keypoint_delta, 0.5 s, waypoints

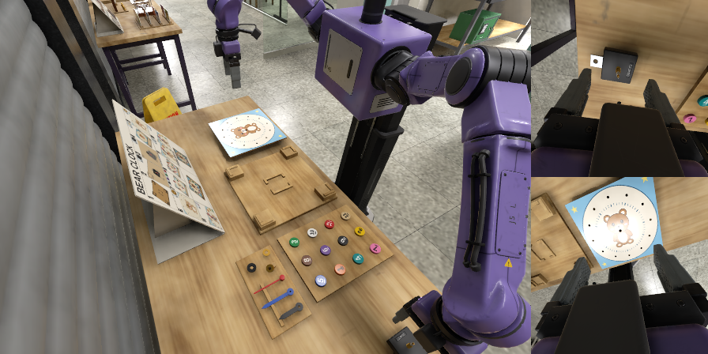R -117 391 835, 0 100 0, -32 0 95, 94. L 288 578 109, 0 100 0, -47 0 88, 78. Base. Camera 646, -1 73 69, 100 2 0

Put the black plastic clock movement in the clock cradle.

R500500501 L498547498502501500501500499 B500500500
